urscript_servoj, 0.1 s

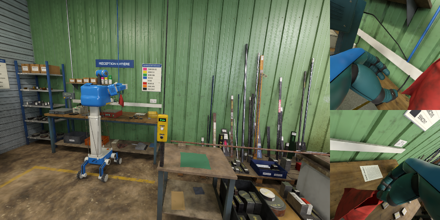R joints 95 34 -72 75 -116 110 -70, 660 -81 430, 0 0 -100, 55 -83 0, 0, tips 15 41 123, 21 54 125, 4 53 124. L joints 29 15 -58 112 -44 -97 144, 561 2 283, 87 -33 -37, -38 -92 -9, 35, tips 15 -22 125, 21 -72 125, 4 -72 125. Torso joints 801. Base. Camera -2020 -1334 653, 98 12 -18, 13 -99 4
servoj([1.6598, 0.5849, -1.2558, 1.3081, -2.0291, 1.9246, -1.2257]) # right
rq_move(255) # right
set_thumb([0.015, 0.041, 0.123]) # right
set_index([0.021, 0.054, 0.125]) # right
set_middle([0.004, 0.053, 0.124]) # right
servoj([0.4993, 0.2653, -1.0173, 1.9536, -0.7683, -1.6977, 2.5164]) # left
rq_move(162) # left
set_thumb([0.015, -0.022, 0.125]) # left
set_index([0.021, -0.072, 0.125]) # left
set_middle([0.004, -0.072, 0.125]) # left
set_torso([0.801])
set_base([0.000, 0.000, 0.0000])

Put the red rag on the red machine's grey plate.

servoj([1.6651, 0.5940, -1.2483, 1.3516, -2.0214, 1.9491, -1.1957]) # right
rq_move(253) # right
set_thumb([0.017, 0.054, 0.119]) # right
set_index([0.020, 0.045, 0.121]) # right
set_middle([0.004, 0.051, 0.123]) # right
servoj([0.4879, 0.2759, -1.0261, 1.9889, -0.7828, -1.7132, 2.5110]) # left
set_base([-0.027, 0.010, -0.0010])
